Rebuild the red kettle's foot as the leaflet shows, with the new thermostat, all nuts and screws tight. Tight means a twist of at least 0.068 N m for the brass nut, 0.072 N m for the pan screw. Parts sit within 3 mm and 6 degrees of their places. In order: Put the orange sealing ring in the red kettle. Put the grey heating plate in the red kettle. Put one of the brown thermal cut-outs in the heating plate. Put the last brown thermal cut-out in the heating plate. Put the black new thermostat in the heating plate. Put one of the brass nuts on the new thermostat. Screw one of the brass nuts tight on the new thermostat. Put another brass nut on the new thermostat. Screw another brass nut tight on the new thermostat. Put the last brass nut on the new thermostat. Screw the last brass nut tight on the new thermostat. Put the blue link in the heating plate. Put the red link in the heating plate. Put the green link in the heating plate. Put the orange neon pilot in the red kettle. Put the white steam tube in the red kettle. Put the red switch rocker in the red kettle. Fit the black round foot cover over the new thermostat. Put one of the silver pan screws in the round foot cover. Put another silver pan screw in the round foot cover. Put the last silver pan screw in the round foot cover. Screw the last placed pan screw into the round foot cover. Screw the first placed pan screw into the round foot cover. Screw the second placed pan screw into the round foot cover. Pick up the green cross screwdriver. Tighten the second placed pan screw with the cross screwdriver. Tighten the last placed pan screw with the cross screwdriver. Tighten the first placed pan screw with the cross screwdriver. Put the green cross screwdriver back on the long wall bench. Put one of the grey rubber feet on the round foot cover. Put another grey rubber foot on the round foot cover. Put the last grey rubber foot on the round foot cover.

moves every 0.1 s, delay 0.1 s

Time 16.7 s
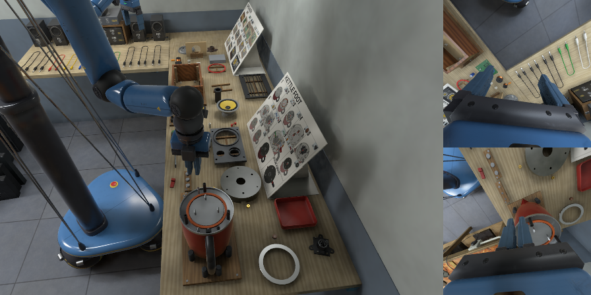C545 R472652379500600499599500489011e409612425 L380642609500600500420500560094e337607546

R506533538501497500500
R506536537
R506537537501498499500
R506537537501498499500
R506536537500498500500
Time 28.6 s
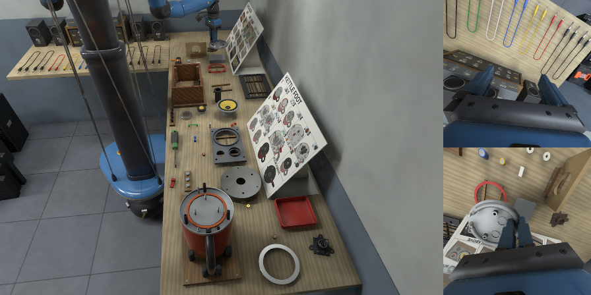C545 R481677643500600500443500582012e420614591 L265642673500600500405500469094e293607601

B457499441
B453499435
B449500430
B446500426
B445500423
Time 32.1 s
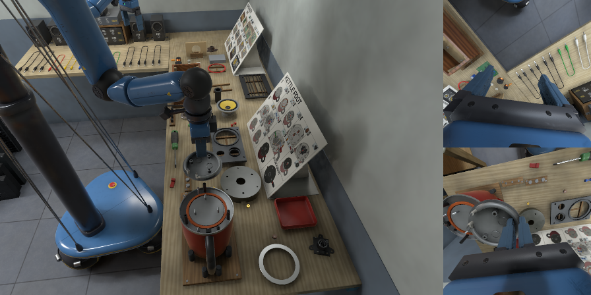C545 R476648388500600501481499598012e409612425 L379642607500600500421500561094e336607545

R493502448499464500500
R493505453499466500500
R496513470498478500500
R499518487
R500513497
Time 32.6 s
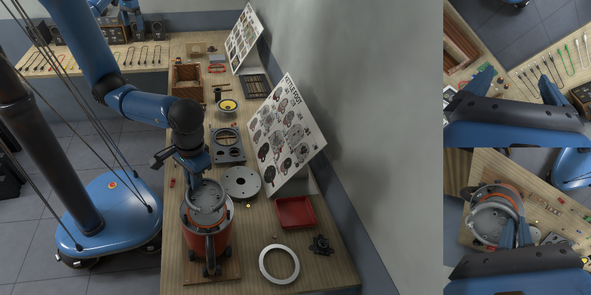C545 R473651362500600501429499570012e414608414 L379642607500600500421500561094e336607545

hold
hold
hold
hold
R500502499
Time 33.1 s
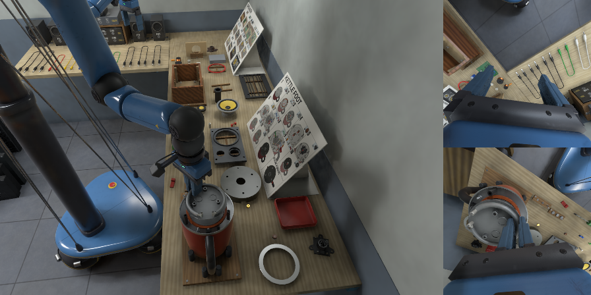C545 R473655362500600499428500570012e414609414 L379642607500600500421500561094e336607545

R501504499
R501504500500499499500
R500504500
R499504500500500500500
R500504500
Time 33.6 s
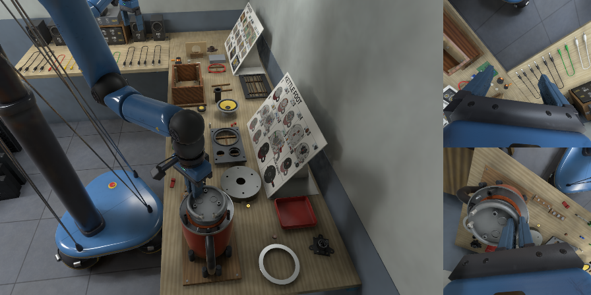C545 R473657361500600500428501569012e413609414 L379642607500600500421500561094e336607545

R500504500
R500505500
R500506500
R500500500500500500500
hold
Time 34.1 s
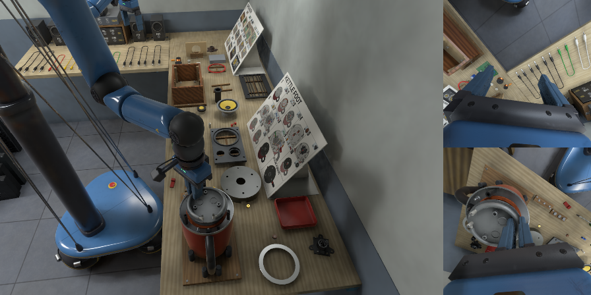C545 R473658361501600499428501569012e413609415 L379642608500600500421500561094e336607545

hold
hold
hold
hold
hold
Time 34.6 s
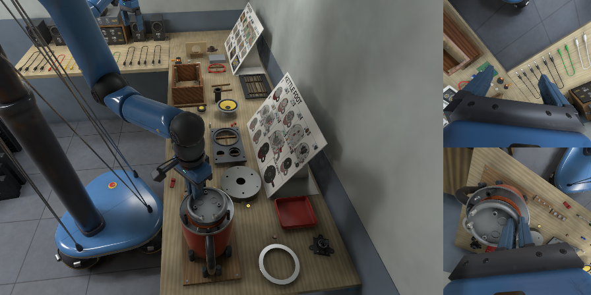C545 R473658361501600499428501569012e413609415 L379642607500600500421500561094e336607545

hold
R500501500
hold
hold
R499502500
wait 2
R499502500501500501500
R500502500
hold
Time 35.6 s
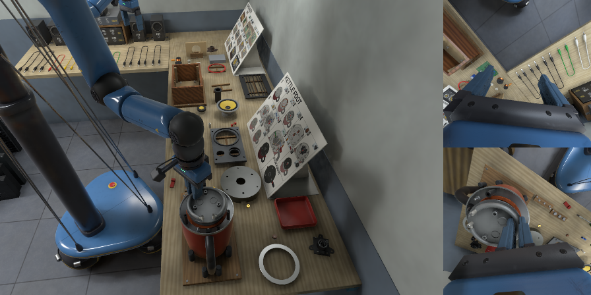C545 R473658361501600499428501569012e413609415 L379642607500600500421500561094e336607545

R500504500
R500506500
R500507500
R500509500
R500511500
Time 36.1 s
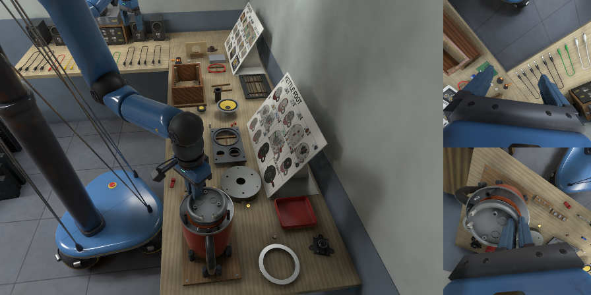C545 R473658361501600499428502569012e413609415 L379642608500600500421500561094e336607545

R501501499500500501500
hold
hold
R500501500
hold
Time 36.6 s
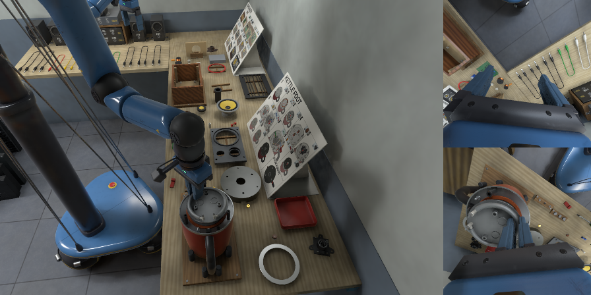C545 R473658361501600499428501569012e413609414 L379642607500600500421500561094e336607545

hold
R499499501501500501500
R499498500
R500498499
hold
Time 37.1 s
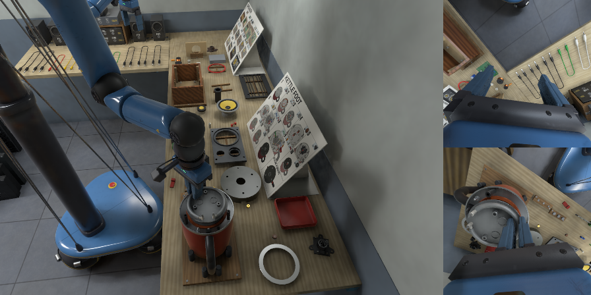C545 R473658361500600500428500569012e414609414 L379642607500600500421500561094e336607545

hold
hold
hold
hold
R499502500
R499503500500501500500
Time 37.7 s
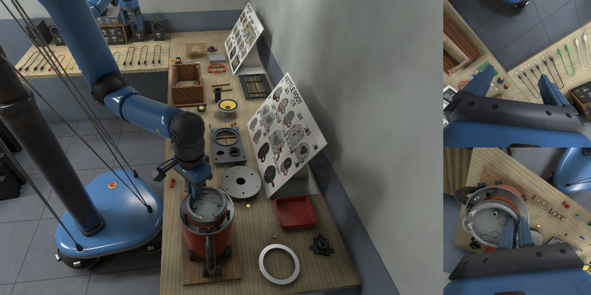C545 R473658361500600500428500569012e414609414 L379642607500600500421500561094e336607545

R499504500
R500505500
R500504500
R500503500
R500504500
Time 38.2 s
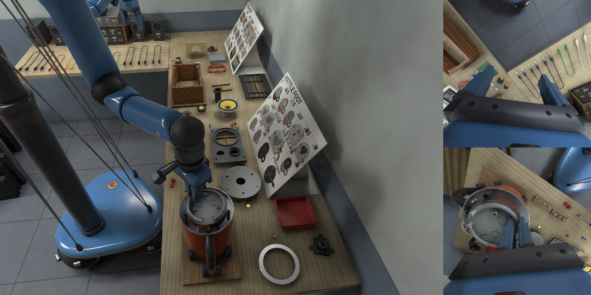C545 R473661361500600500428500570012e413609414 L379642607500600500421500561094e336607545

R500504500
R500504500
R500504500
R499504500
R499503500
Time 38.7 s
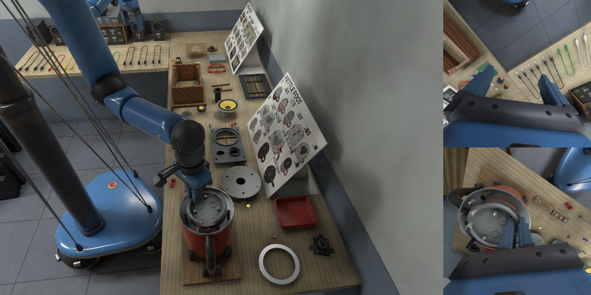C545 R473663361500600500428500570012e413609414 L379642607500600500421500561094e336607545

hold
R500500500
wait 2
R500500500500500500514
R500500500500500500504
R500495500
R500484500
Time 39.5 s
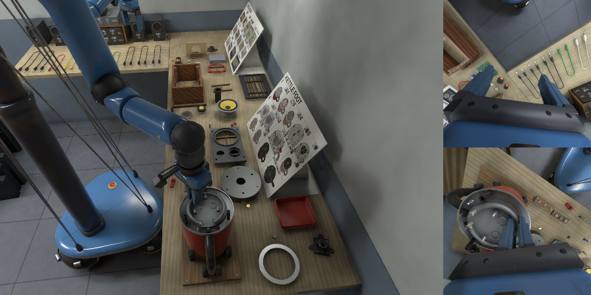C545 R473664361500600500428499570018e413609414 L379642607500600500421500561094e336607545

R500476500
R500475500
R500481500
hold
hold
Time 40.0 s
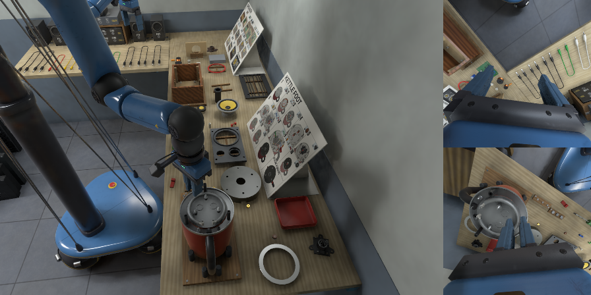C545 R473653361500600500428500570016e414608414 L379642607500600500421500561094e336607545

R500500500500500500500
hold
hold
R499498500
R499497500
R500498500
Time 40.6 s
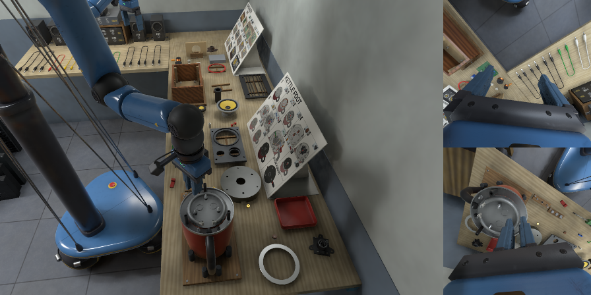C545 R473652361500600500428500570016e414608414 L379642607500600500421500561094e336607545

hold
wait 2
B500498500
B500491500
B500482501
B500473501
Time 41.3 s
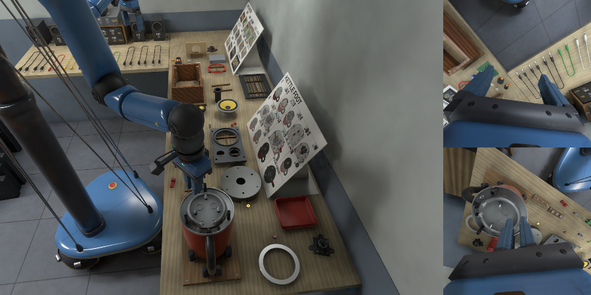C545 R473652361500600500428500570016e415608413 L380642607500600500421500561094e337607544

B499465501
B499459501
B499454501
R500500499 B500452502
B500451502
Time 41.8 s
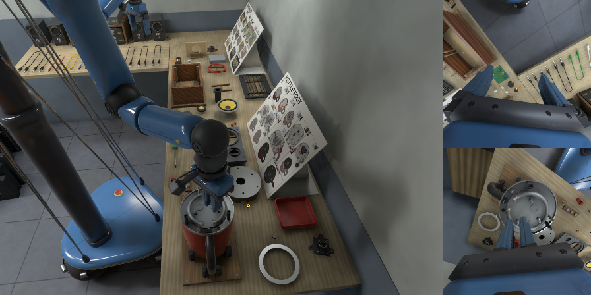C545 R488652346500600500428500570016e429608398 L393642591500600500420500561094e350607529

B499452502
B499455501
B500460501
B500466501
B499473501
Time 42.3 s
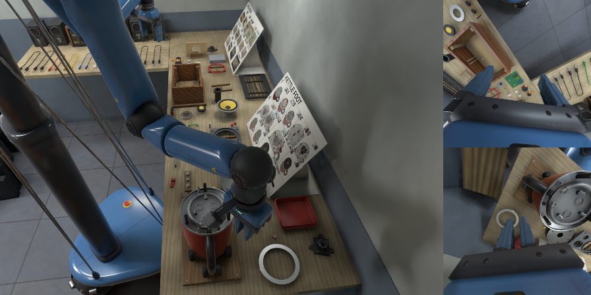C545 R506652328500600500428500569016e447608380 L410641573500600500420500560094e367607510

B499482501
B500492500
hold
hold
hold
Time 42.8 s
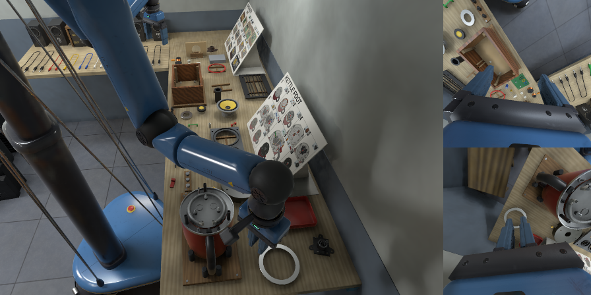C545 R512652322500600500428500569016e453608374 L416641567500600500420500560094e373607504

hold
hold
hold
hold
hold
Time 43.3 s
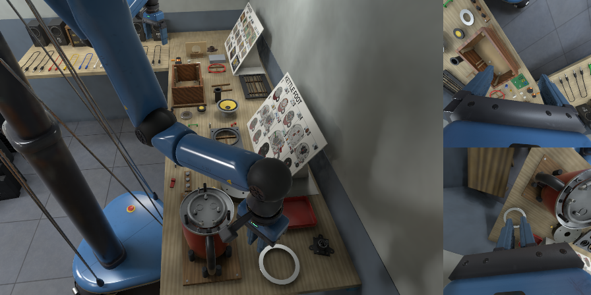C545 R512652322500600500428500569016e452608374 L415642567500600500420500560094e373607504

hold
R509514515500493500511
R519530528500485500500
R522536532500483500500
R523535532500483500500
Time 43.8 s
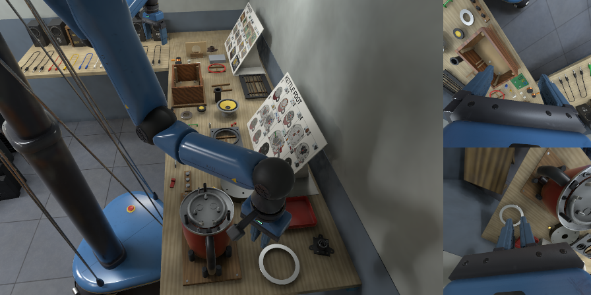C545 R515659329500600500420500560020e453609377 L415642567500600500420500560094e372607504

R522534533500482499500
R522534533500482499500
R521534533500483499500
R521533531500484499500
R519533527500486500500
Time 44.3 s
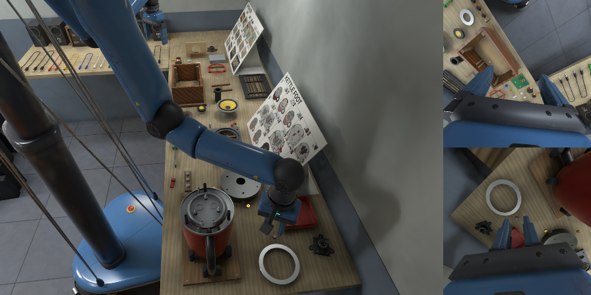C545 R528678347500600500405500531027e457608382 L415642567500600500420500560094e373607504

R515531521500489500500
R508519511500494499500
R502506503500498499500
hold
hold
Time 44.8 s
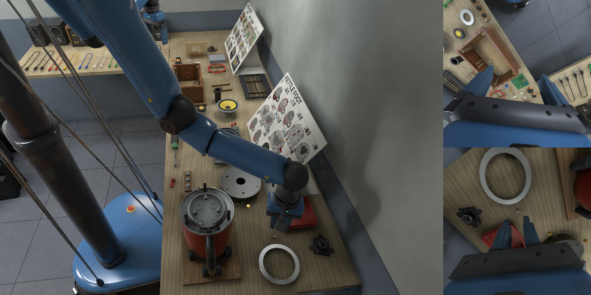C545 R534691356499600500401499514027e464606383 L415642567500600500420500560094e373607504

hold
hold
R501500499
hold
hold
